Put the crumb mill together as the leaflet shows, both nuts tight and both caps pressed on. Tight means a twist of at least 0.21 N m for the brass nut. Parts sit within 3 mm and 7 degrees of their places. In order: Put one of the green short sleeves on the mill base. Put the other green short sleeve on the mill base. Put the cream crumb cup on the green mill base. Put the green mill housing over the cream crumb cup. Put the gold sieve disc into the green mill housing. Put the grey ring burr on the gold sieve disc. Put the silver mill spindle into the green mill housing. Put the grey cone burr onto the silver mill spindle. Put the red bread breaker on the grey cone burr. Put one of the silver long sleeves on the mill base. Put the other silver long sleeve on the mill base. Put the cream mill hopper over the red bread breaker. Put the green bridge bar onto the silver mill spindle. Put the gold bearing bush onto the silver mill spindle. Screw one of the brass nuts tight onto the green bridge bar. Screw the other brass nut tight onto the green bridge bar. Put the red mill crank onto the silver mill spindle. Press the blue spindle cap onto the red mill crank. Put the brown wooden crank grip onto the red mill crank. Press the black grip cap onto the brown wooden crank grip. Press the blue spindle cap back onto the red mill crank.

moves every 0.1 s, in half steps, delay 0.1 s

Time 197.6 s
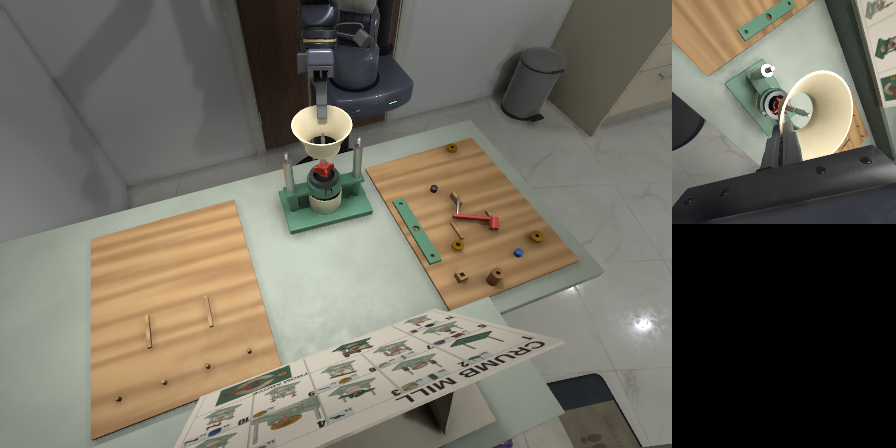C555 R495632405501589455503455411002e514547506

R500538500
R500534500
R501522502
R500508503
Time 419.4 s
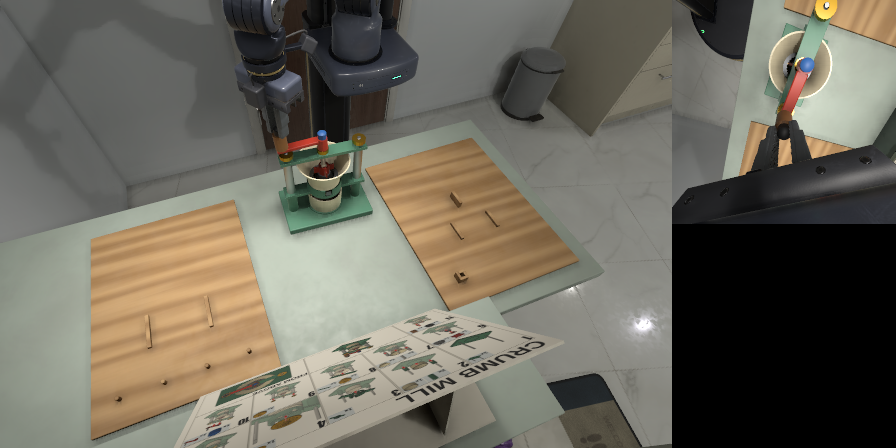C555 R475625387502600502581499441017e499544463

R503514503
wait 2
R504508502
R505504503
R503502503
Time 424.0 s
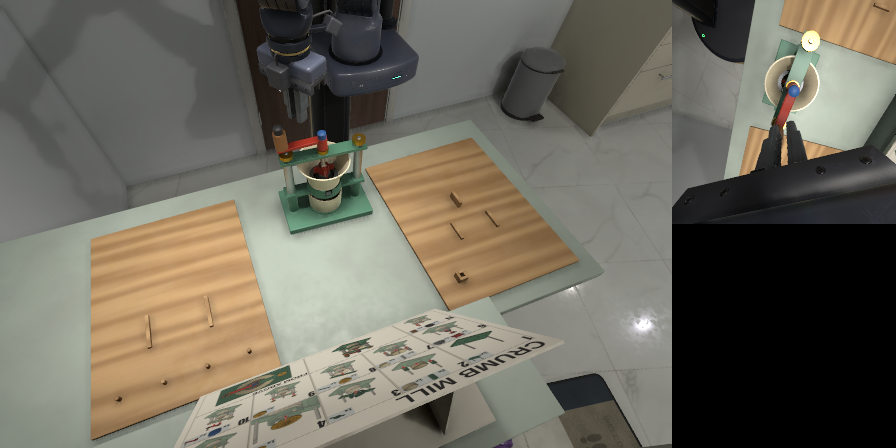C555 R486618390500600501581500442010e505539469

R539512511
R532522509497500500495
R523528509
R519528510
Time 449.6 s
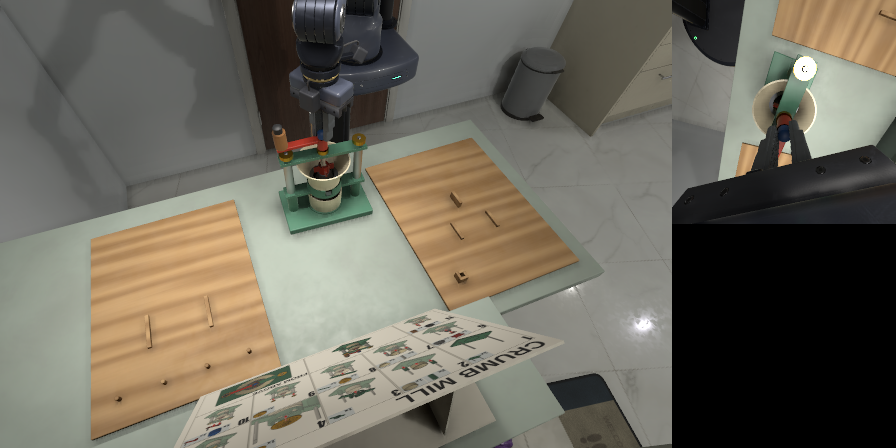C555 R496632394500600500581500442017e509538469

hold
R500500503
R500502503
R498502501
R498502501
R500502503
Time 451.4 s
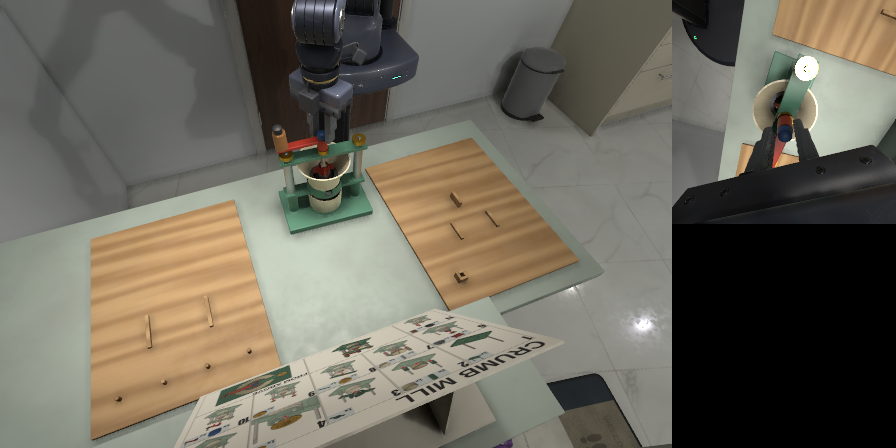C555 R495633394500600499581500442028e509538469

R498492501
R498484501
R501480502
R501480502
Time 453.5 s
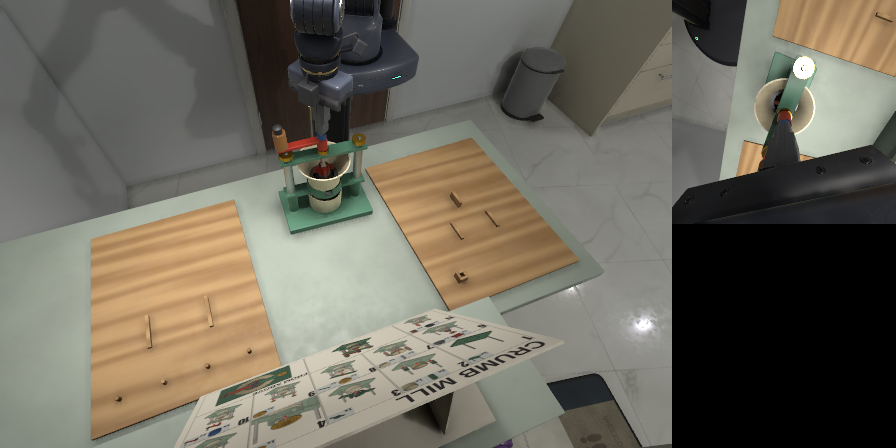C555 R495629394500600500581500442000e509537470

R501516502
R500522503
R500528503
R500534503
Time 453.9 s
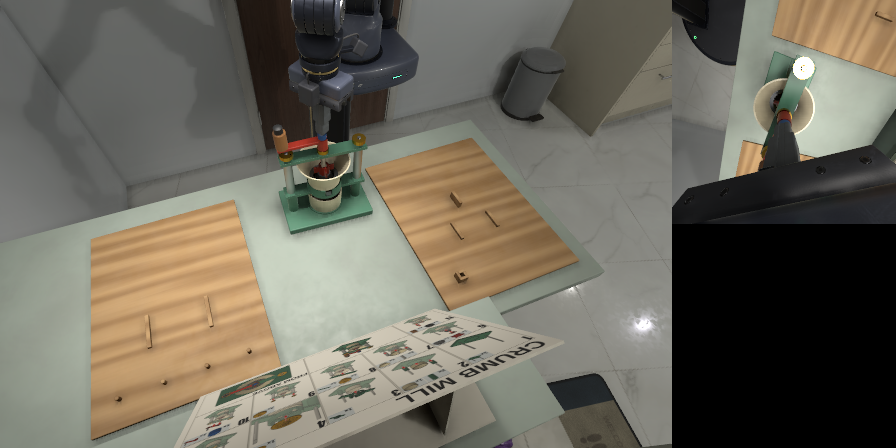C555 R495629394500600499581499442000e509537470

R500538503
R500542503
R500544503
R500546503
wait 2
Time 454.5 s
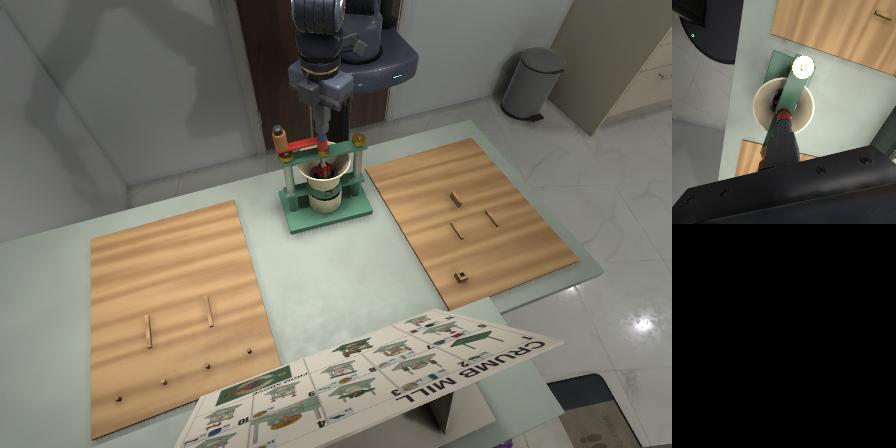C555 R495630393500600497581499442000e509537470

R501538504
R500532506
R498524504
R500514503
R500506500
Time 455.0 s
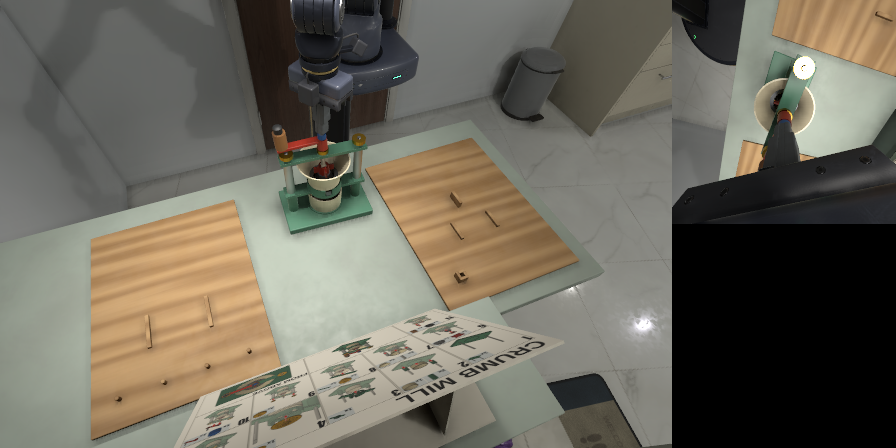C555 R495629394500600499581499442000e509537470

R500496500
R498486501
R500480503500500500514
R500482503500500500507
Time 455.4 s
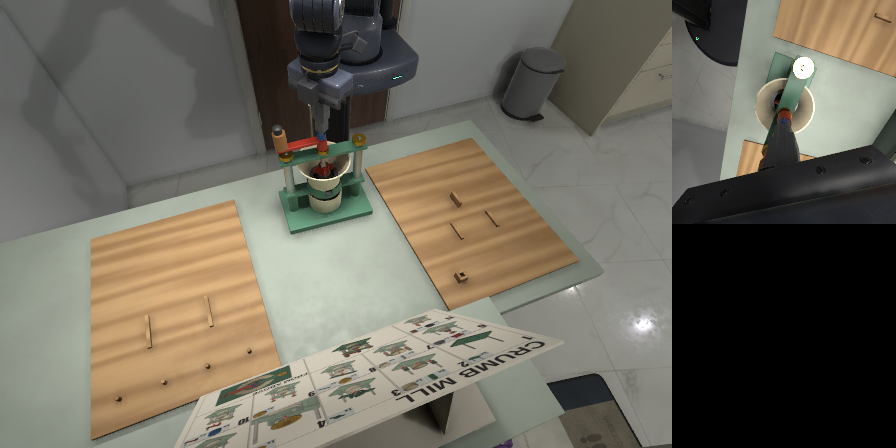C555 R495627394500600500581500442003e509537471

R501484502500500500516
R500472503
R500456506500500500536
R502450517
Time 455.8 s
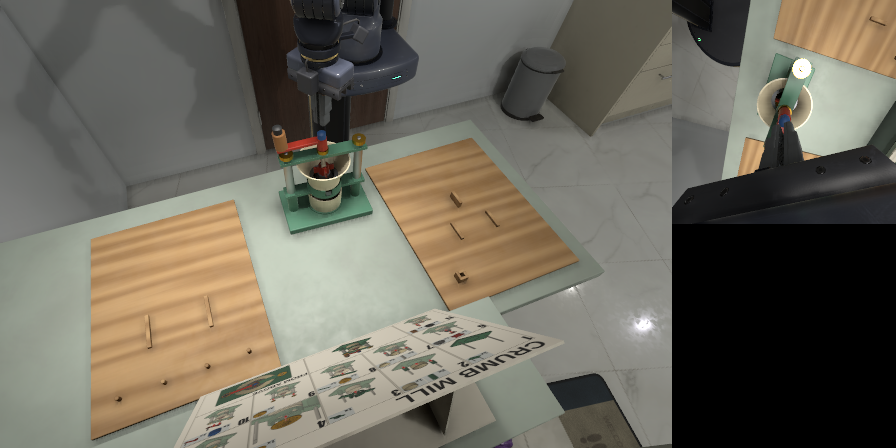C555 R495622394500600500581500442004e509536472

R505450530500500500540
R508454549500500500540
R509458566500500500540
R509464572500500500540
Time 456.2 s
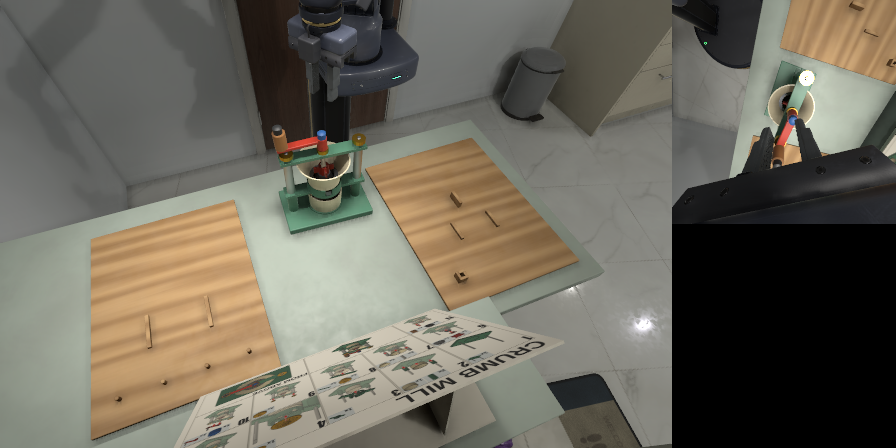C555 R497612402500600499581500442036e511531481

R506466569502500499540
R507468566502500499540
R507472557500500500540
R506480540500500500540
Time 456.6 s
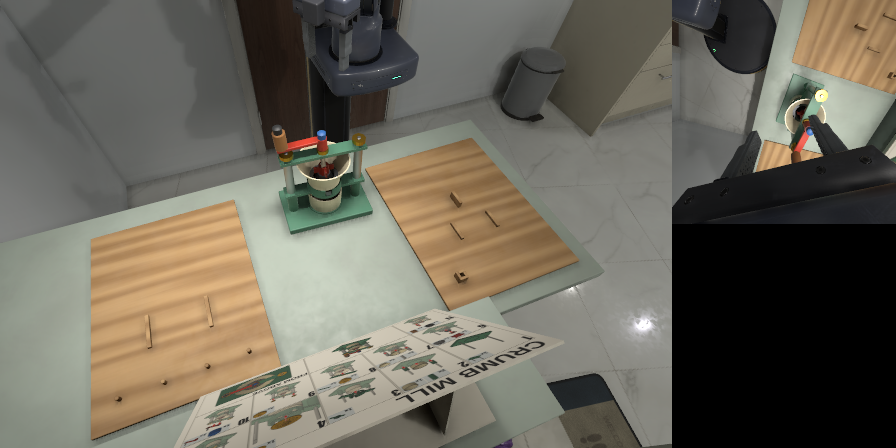C555 R498604417500600499581499442072e513526496

R503490521503500500533
hold
R500500500500500500500
hold
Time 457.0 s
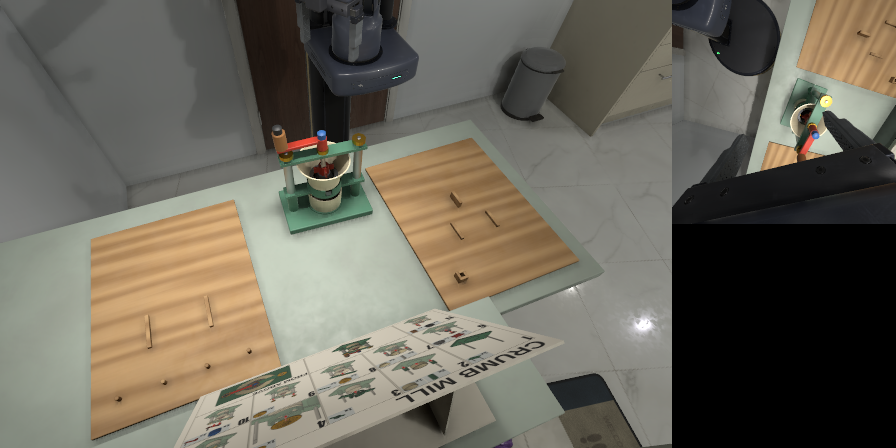C555 R499602421500600500581500442108e514525502

hold
hold
hold
hold
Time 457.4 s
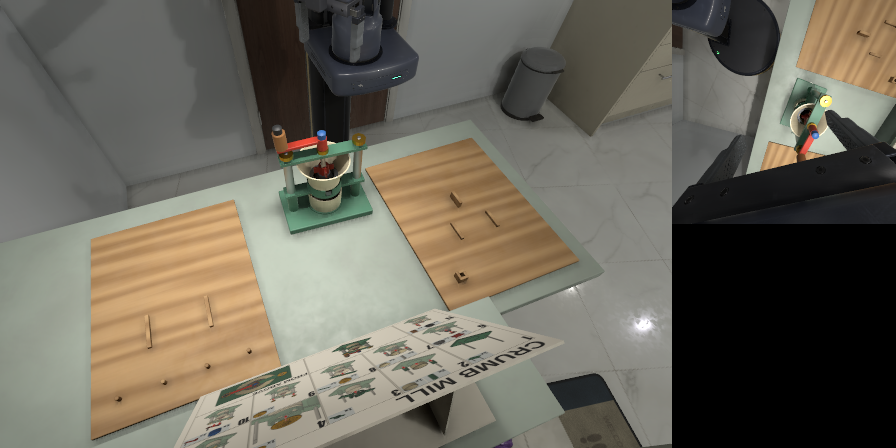C555 R499602421500600500581500442110e514525502

hold
hold
hold
hold
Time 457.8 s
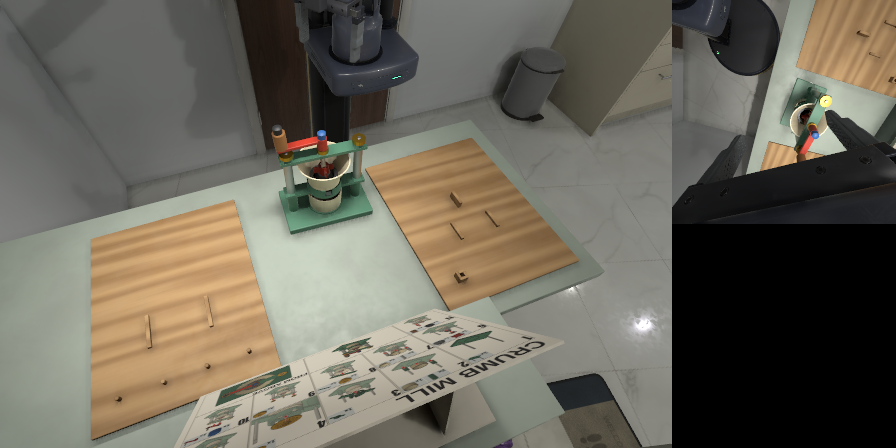C555 R499602421500600500581500442110e514525502

done
